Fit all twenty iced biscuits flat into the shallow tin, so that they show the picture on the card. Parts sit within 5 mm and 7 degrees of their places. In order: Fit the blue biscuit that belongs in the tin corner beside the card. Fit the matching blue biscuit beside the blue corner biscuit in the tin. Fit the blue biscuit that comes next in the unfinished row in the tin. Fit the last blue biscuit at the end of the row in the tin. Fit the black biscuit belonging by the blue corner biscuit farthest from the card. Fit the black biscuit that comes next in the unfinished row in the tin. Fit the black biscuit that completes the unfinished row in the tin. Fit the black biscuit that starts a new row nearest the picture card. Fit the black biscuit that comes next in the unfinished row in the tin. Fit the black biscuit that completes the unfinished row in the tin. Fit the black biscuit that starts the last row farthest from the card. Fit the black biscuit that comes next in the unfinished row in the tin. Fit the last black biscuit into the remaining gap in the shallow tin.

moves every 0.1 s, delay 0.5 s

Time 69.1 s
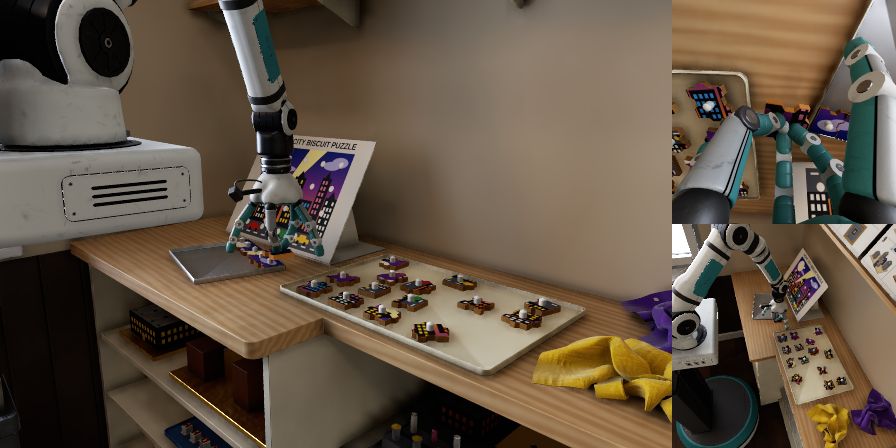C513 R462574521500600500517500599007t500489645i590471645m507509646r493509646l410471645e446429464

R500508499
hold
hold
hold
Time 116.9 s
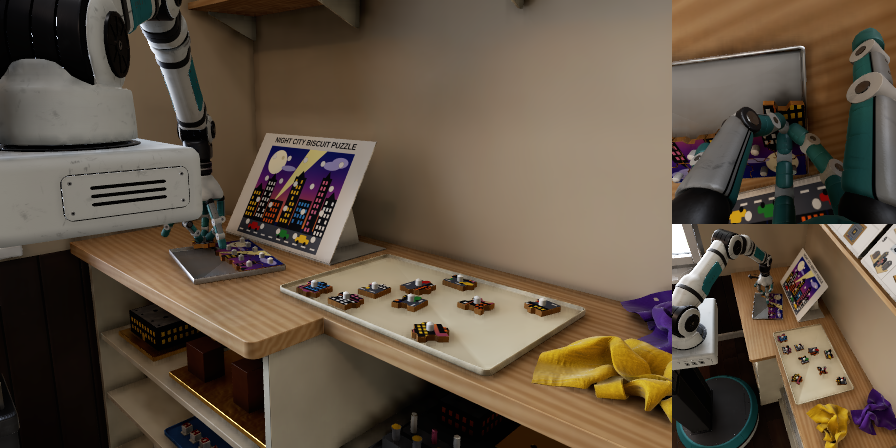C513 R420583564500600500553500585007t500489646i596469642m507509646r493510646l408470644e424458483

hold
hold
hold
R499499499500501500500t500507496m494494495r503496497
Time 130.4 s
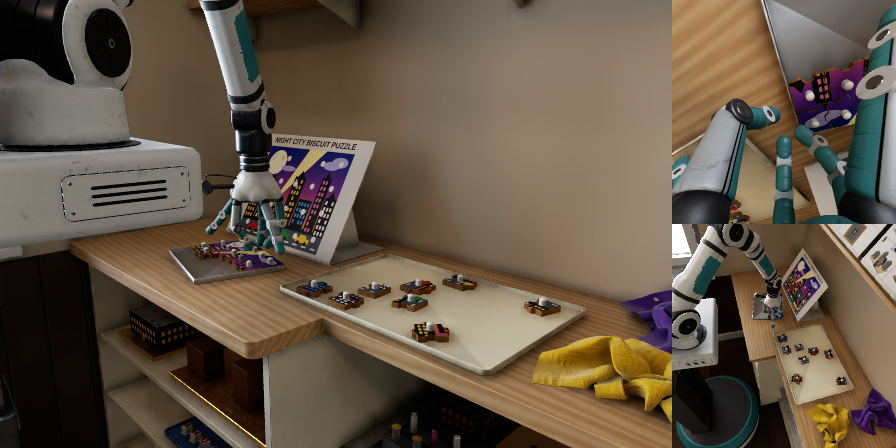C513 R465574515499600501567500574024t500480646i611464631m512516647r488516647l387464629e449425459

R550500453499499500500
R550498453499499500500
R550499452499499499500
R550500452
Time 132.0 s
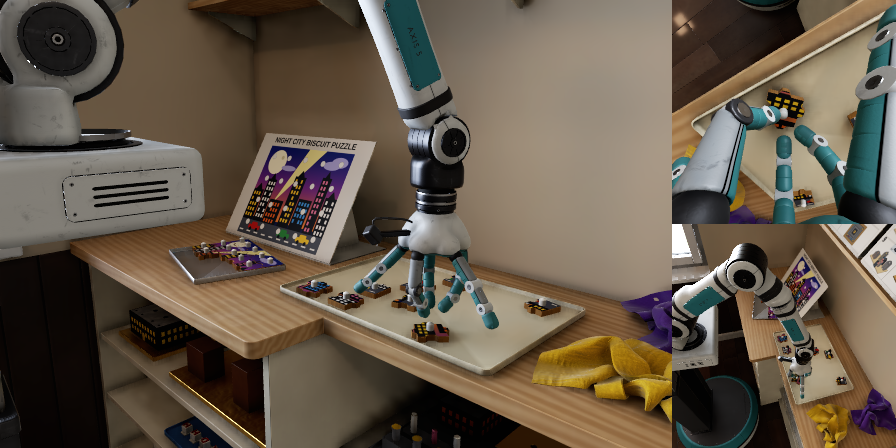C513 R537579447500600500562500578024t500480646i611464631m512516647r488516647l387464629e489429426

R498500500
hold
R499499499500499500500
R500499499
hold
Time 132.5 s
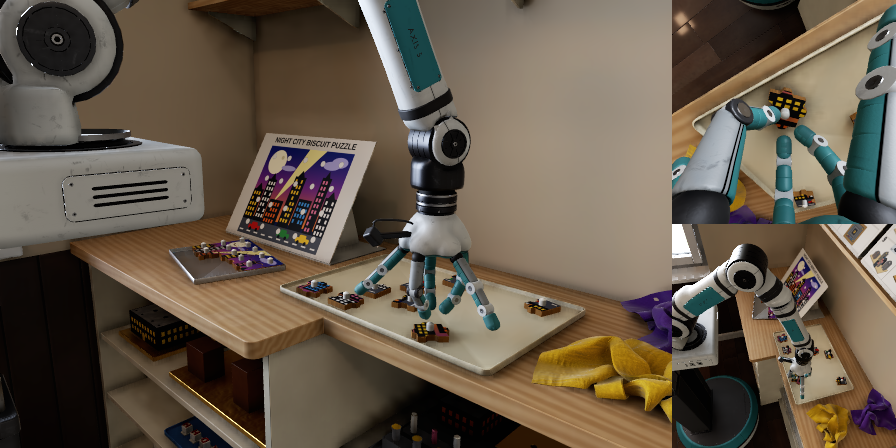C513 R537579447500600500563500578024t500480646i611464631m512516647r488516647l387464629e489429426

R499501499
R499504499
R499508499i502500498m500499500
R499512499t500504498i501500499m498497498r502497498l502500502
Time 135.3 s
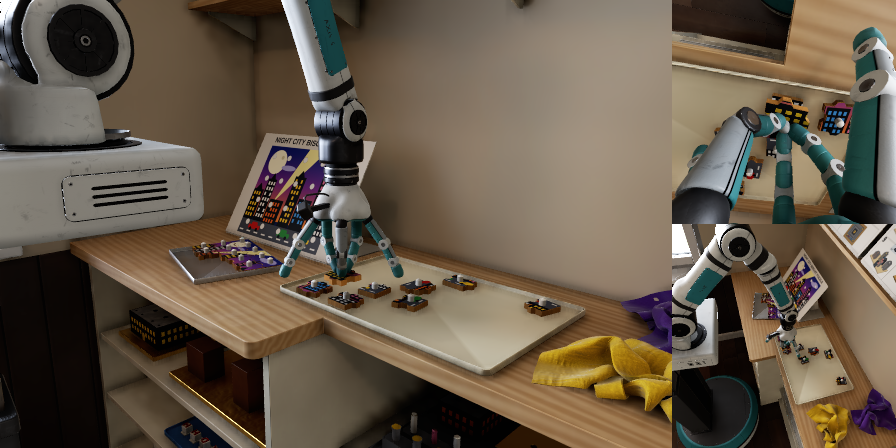C513 R497574484500600499489501599007t500489645i595469643m507510646r493510646l405470643e464422447

R449499546501470501500
R448500547501470501500l501500500
R448500546500471500500i498500501r506493495l504501501
R450501545500472500500
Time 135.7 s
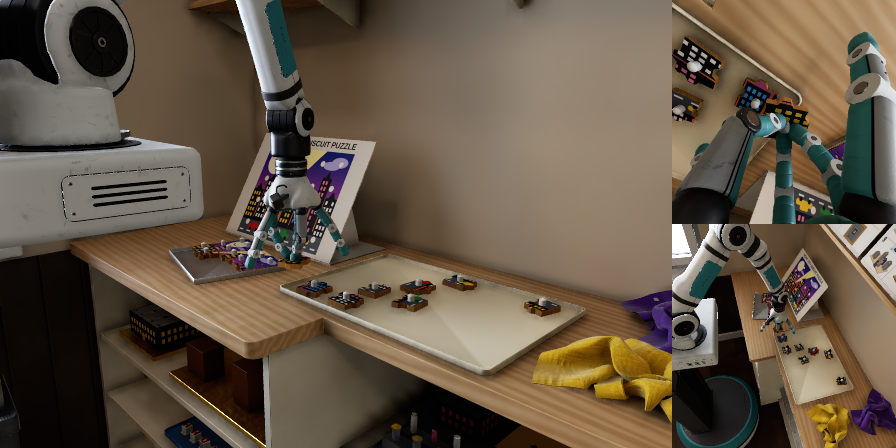C513 R473573504500600499447501585007t500489645i593470644m507510646r493510646l407470644e451424457

R456504540501475501500
R463508533501480501500
R474512523501486501500
R486514512501492501500
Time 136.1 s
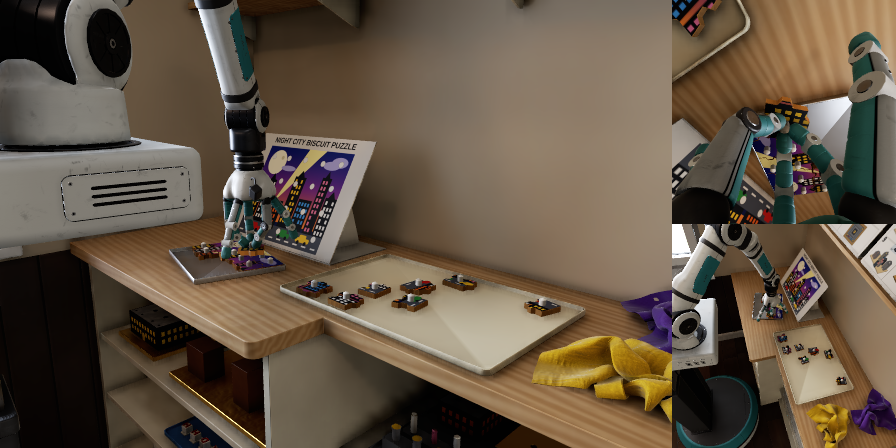C513 R450573525500600499415501553007t500489645i594470643m507510646r493510646l407470644e438430466

R494512503
R498509499501499500500
R500506498
Rm493493494
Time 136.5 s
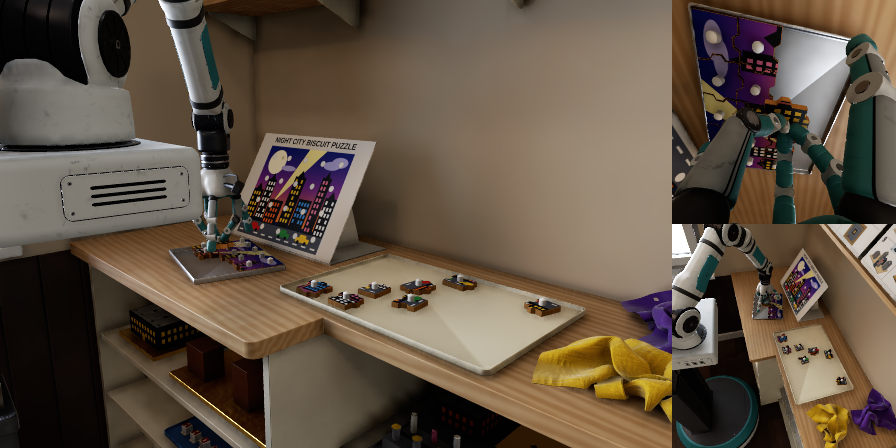C513 R432576542501600499402501520007t500489645i592470644m507510646r494510646l411471645e430439474

hold
hold
R500499499
R500499499500501500500
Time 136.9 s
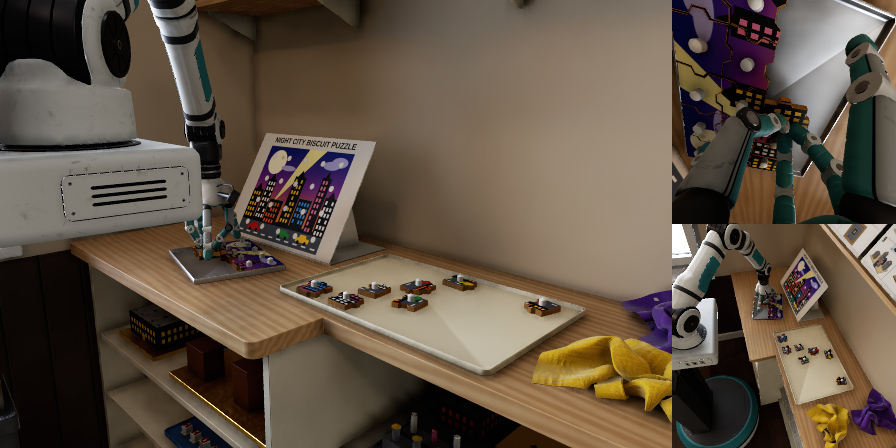C513 R429582543500600500401500515007t500489645i592470644m508510646r494510646l411471645e429443476

R500499498500504500500
R500499498500507500500
R500500498500506500500
R500501498
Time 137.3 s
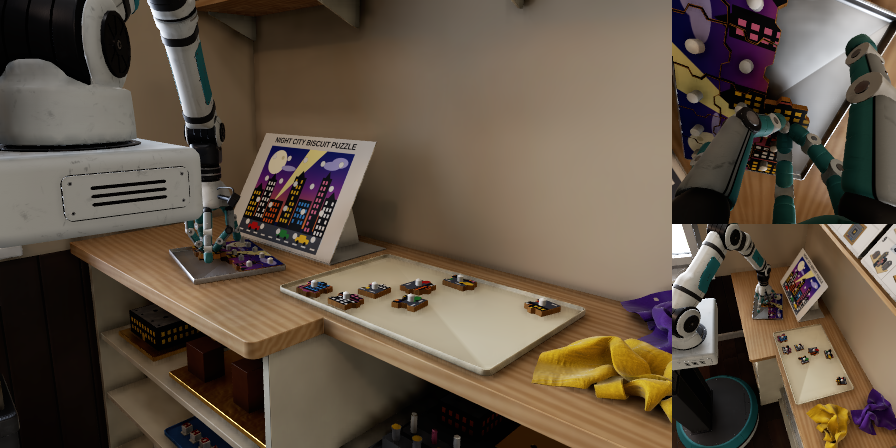C513 R429582543500600500401500515007t500489645i592470644m507510646r494510646l411471645e429443476

R500502499
R500503499
R500504499
R500504500
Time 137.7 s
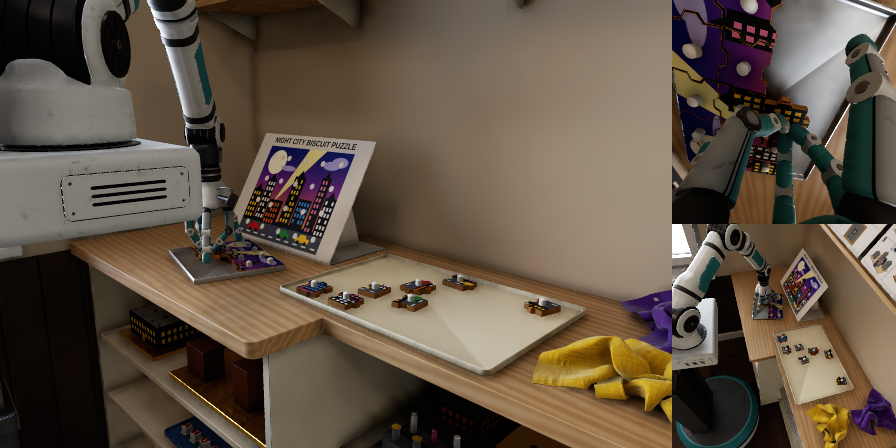C513 R429582543500600500402500522007t500489645i592470644m507510646r494510646l411471645e429443476

R500503500
hold
hold
hold
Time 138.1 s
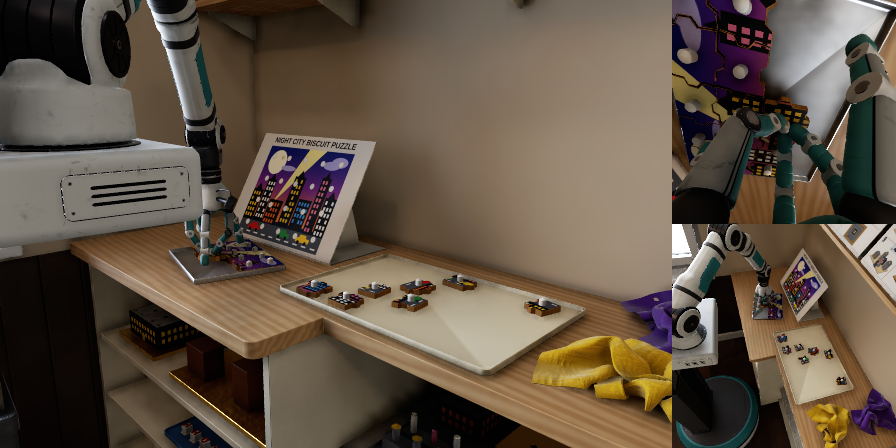C513 R429584543500600499403500523007t500489645i592470644m507510646r494510646l411471645e429444477

hold
hold
hold
R501498499m493494495r505492494
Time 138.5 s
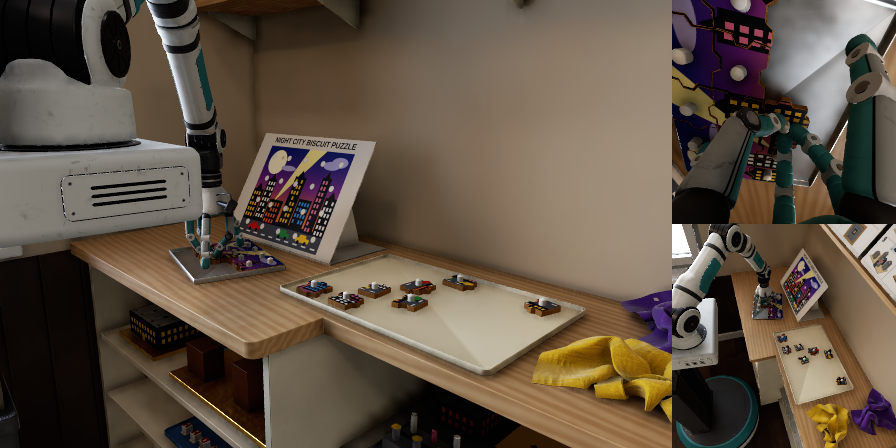C513 R430585544500600499403500523007t500489645i592470644m507510646r494510646l411471645e429445477

hold
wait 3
R499500498500499500500t500508495m495495496r505494496
Rt500503499m498498499r502498499
Rt500499500m500501500r500501500
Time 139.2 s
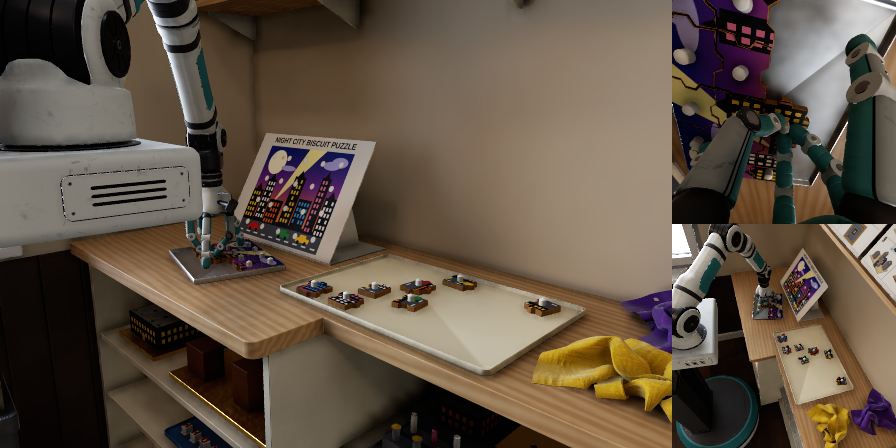C513 R430585544500600499403500523007t500489645i592470644m507510646r493510646l411471645e429445477

hold
R500499499t500499499m500501499r500500499
Rm500501499r499500499
R500495498t500497500i504499498m502502500r498502500l496499498
R500489498t500493500i509497495m504505500r496506500l490497495
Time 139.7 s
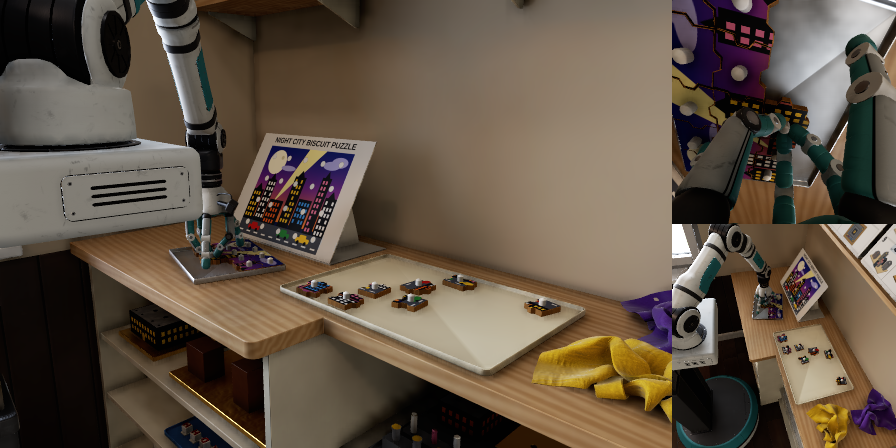C513 R430586544500600499402500522009t500489646i592470644m507511646r493510646l411471645e429445477

R502483497501501500500t500493501i512496492m504504501r496505501l485495492
R506480493500504500500i513496490l484494490
R515479486500511500500i511497491l487495491
R526481477500518500500i509497492l491497493
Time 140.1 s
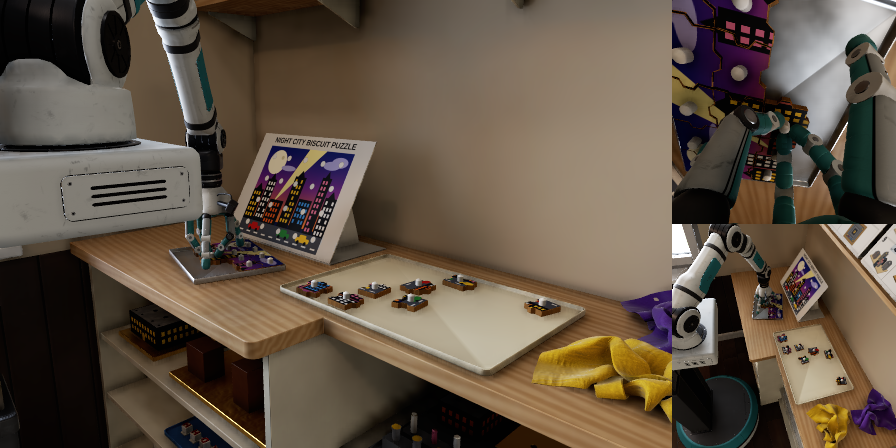C513 R430586544500600499402500522012t500487645i592470644m508512646r492511646l411471645e429445477

R538488468500525500500i506498495l495499495
R546495463500531500500
R549498461500534500500l498500498
R549499460499535500500l498499498
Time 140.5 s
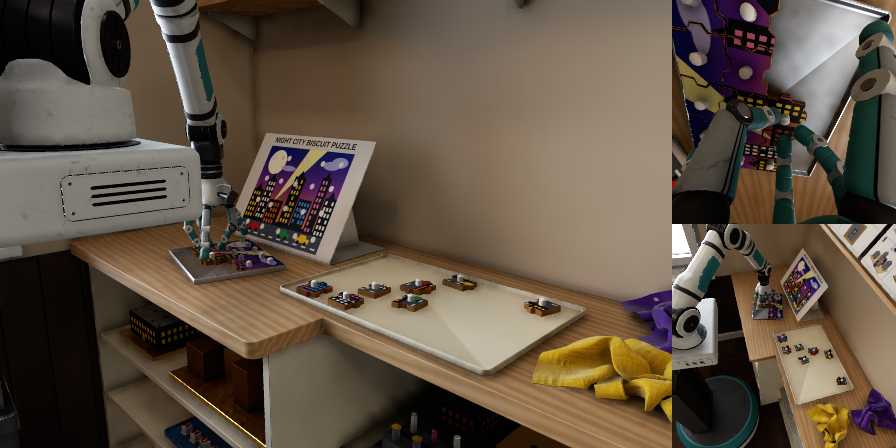C513 R432578542500600500404500527024t500480646i605466636m512516646r488516646l395466636e431438473

R550500458499536500500l498499498
R551500457500536499500l497499497
R549502458500535499500l496499496
R546505461500533500500
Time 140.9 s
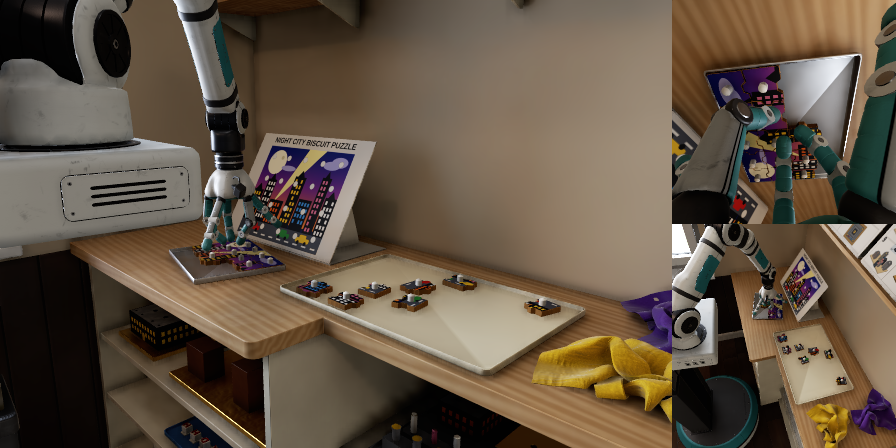C513 R449574528500600500423500563024t500480646i613463629m512516646r488516647l391465633e441430465

R539508466499528500500
R531509473499521499500
R519507483500513499500
R509504491500506499500
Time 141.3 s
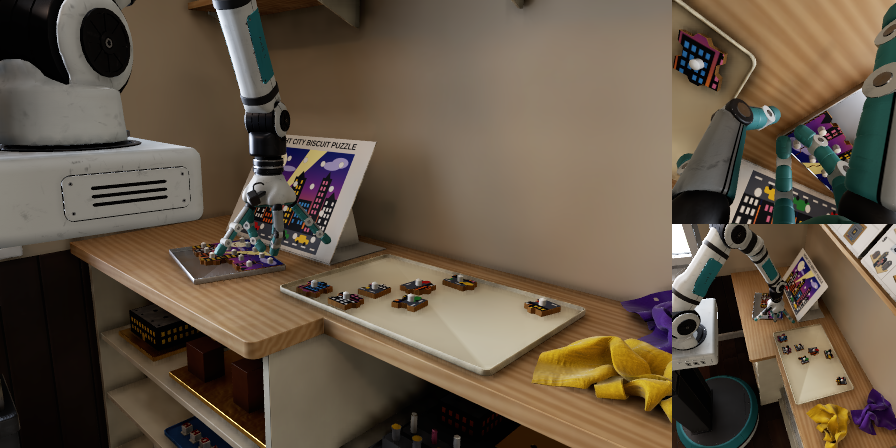C513 R474575508500600500474500596024t500480646i613463629m512516646r488516647l391465633e453426458

R503502496
hold
R500499499500500500500
hold
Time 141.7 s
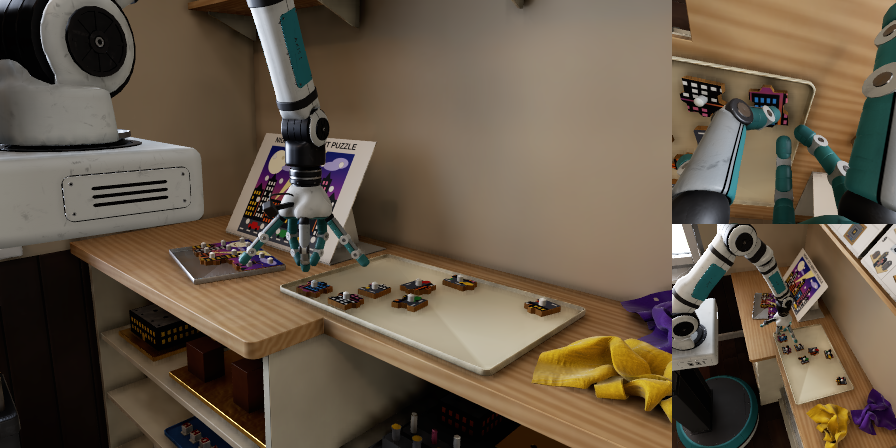C513 R488579498499600500505500600024t500480646i613463629m512516646r488516647l390465632e463427454

hold
R499501499
R499505499t500501500m499499500r501499500l497499497
R500510500t500502499m499498499r502498499
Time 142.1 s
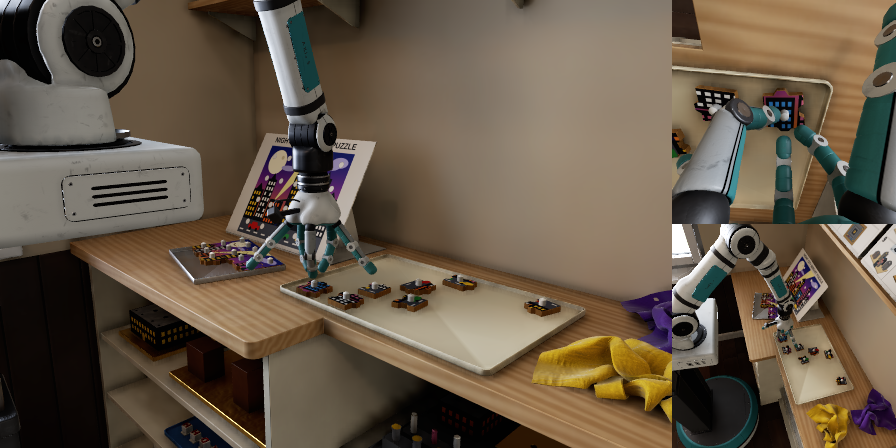C513 R489580496500600500508500600024t500480646i613463629m512516646r488516647l390465632e463428455

R500513500t500505498i497501503m497496498r503496498l499499499
R500510499t500502500i500500499m498498500r502498500l497499497
R500505498t500503501m498498501r502497501
Rm498498501l497499497
Rt500504500m497497500r503496500
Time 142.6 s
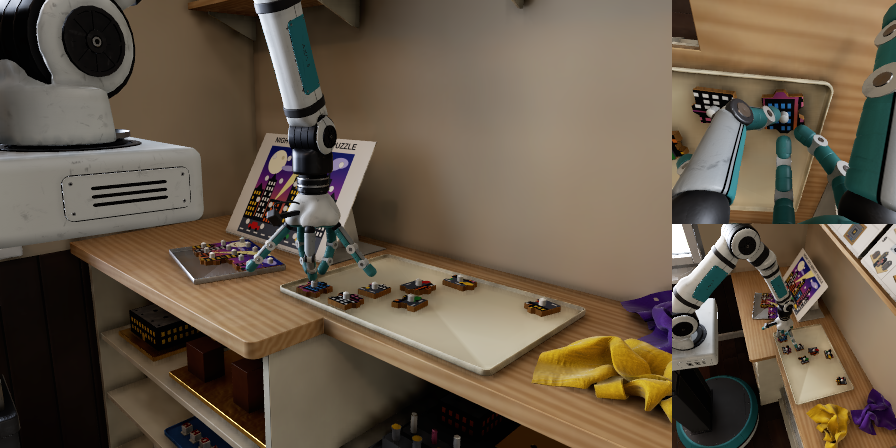C513 R489583497500600500508500600022t500481646i612463629m511515646r489515646l391465632e464429456

R499499499t500504500m497496500r503496500
Rt500501500m500499500r501499500
R500495499t500504498i503499497m498496498r503496498l498499498
R500490499t500508495i500501500m495494495r505493495l501500501
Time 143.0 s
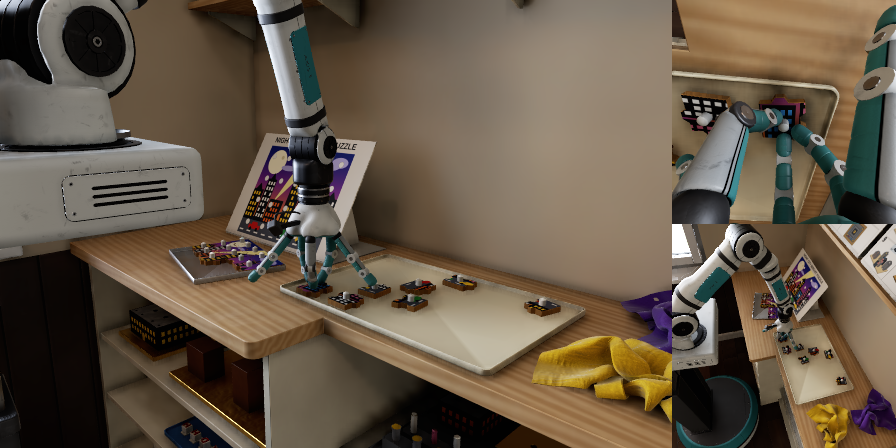C513 R489585497500600500508500600015t500484646i609464632m509513647r491513647l390464632e465432458

R499484499500498500500t500511494i497501503m493492494r506492494l505502504
R496480501500494500500t500510494i495502504l507502506
R490479507500485500500t500510494i495501503l507502505
R483483511500475500500i496501503r506492495l506502505
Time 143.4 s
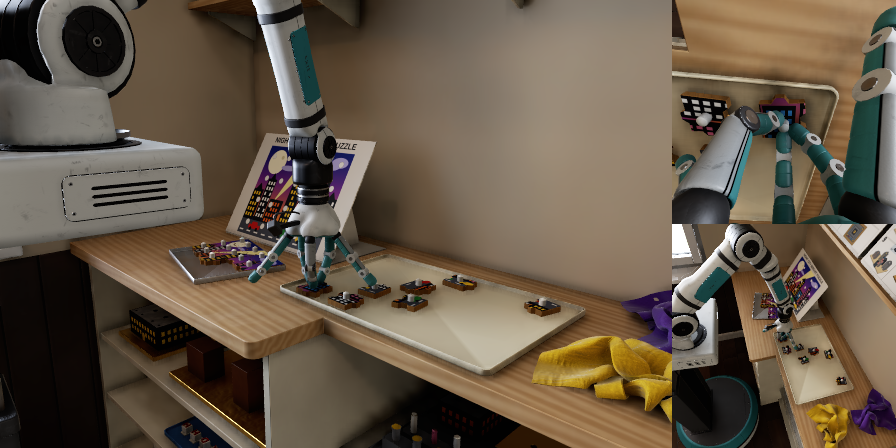C513 R489585497500600500508500600010t500487646i609464633m508510647r493510647l390464632e465431457

R477489515500464500500i494502504l505502504
R471494519500456500500i494502504l505502503
R467497521500452501500i496501502l502501501
R465498521500451501500i497501502
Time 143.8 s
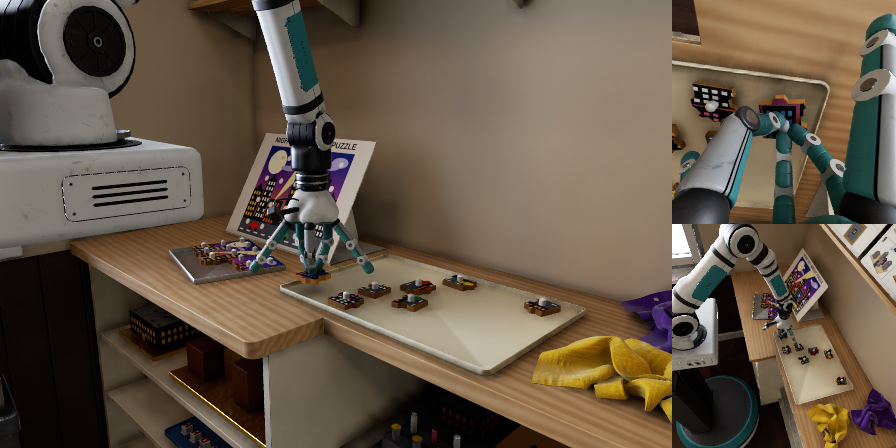C513 R486576499500600500492500600007t500488645i602467638m507509646r493509646l397466638e461426454

R466498521500451500500i497501502r506492494l503501502
R466498522500450500500
R467499522501450501500
R467500522501450501500
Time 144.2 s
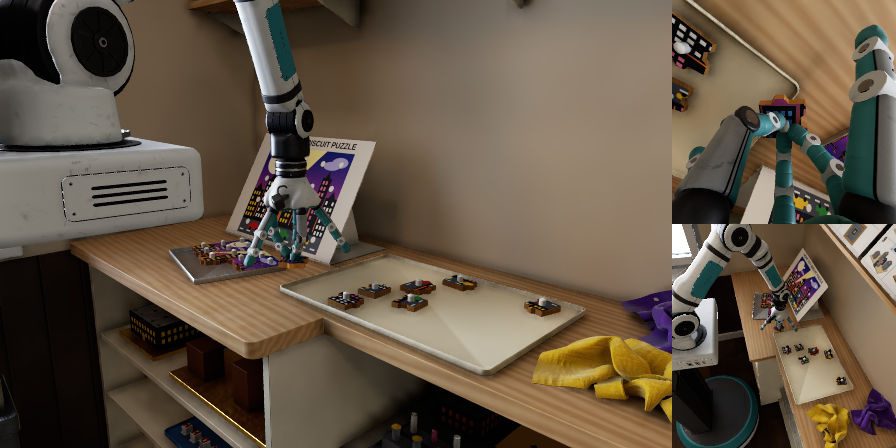C513 R475574506500600499438501579007t500488645i597468642m507509646r493509646l403468641e453425457

R468500522500450500500
R468499522500451500500
R468499521501452501500
R469500519501453501500
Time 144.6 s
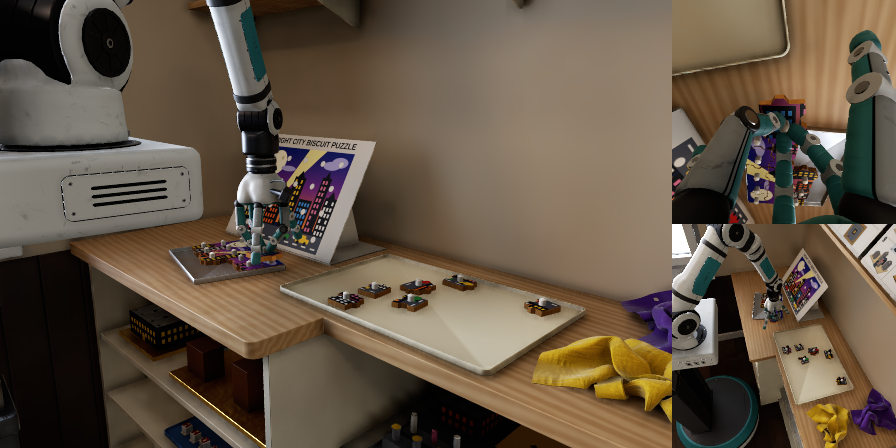C513 R458574518500600500400500505007t500488645i594469643m507509646r493509646l405469643e445426461

R474504517500460500500
R480508513500470500500
R488511507501482501500
R495513502501491501500
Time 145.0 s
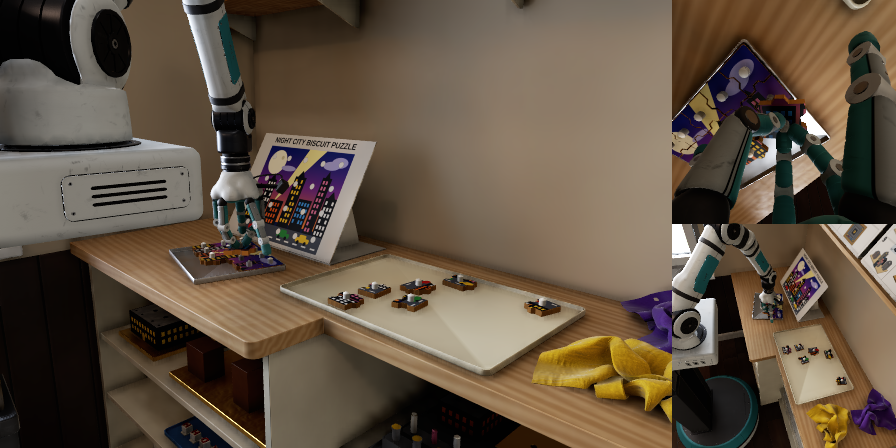C513 R445574526500600500418500443007t500488645i594469644m507509646r493509646l405469643e437430466

R498511499
R499508498
R499503499
hold
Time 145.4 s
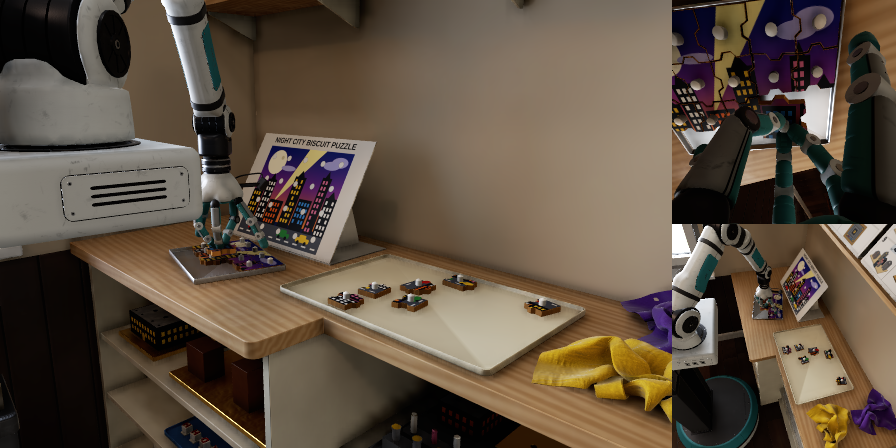C513 R436578533500600500453500412007t500488645i594469644m507509646r493509646l405469643e433434470

hold
hold
R500499498
R500499498500501500500
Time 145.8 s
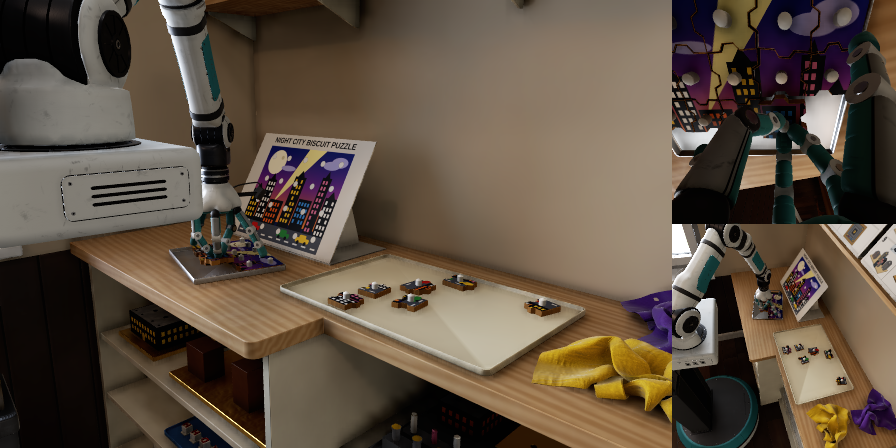C513 R436582533500600500455500411007t500488645i594469644m507509646r493509646l405469643e432437472

R500500498
R500501498
R500503498
R500504498
R500504499
R500504500
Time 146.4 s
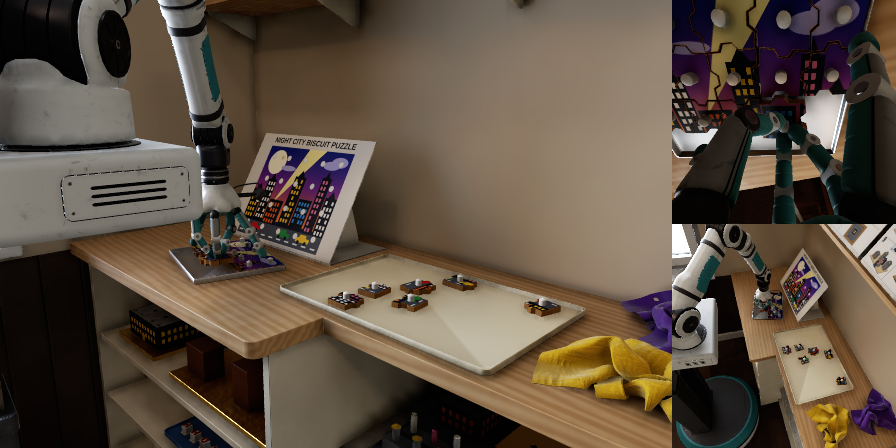C513 R436582532500600500454500411007t500488645i594469644m507509646r493509646l405469643e432437472

R499503500
R499501500
R500500499
hold
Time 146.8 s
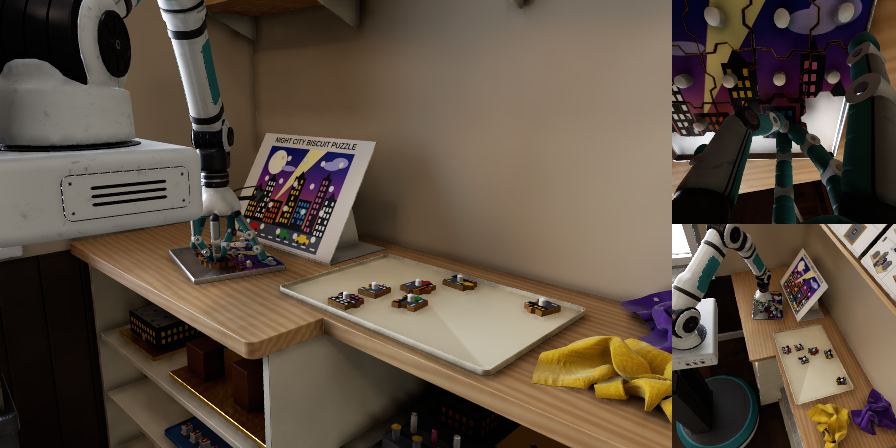C513 R436584532500600500454500411007t500488645i594469644m507509646r493509646l405469643e433438473

hold
R500498499500501500500t500507496m496495497r504494496
Rt500502499m499499499r501498499
R500498498t500499500m500501500r500501500
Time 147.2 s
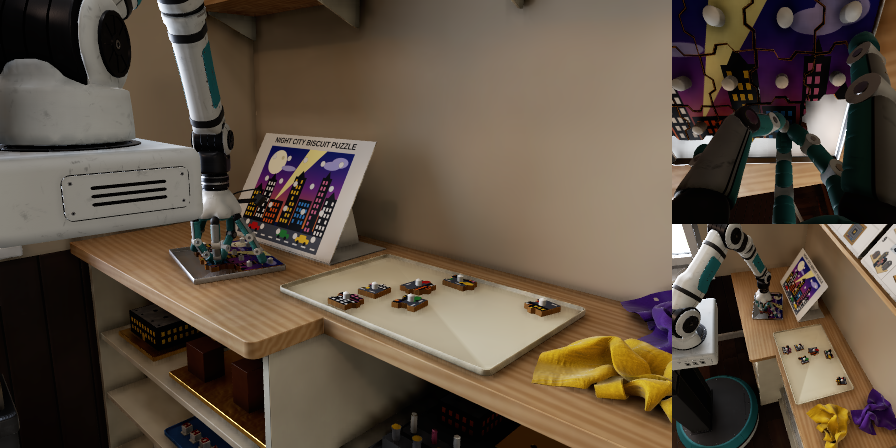C513 R436586533500600500454500411007t500488645i594469644m507509646r493509646l405469643e433439474

R500499498m500501500
Rt500499500m500501500r500501500
Rm501501499r499501499
R500494499t500497499m502503499r498503499
R501489499t500494500i507498495m504505500r496506500l493498496
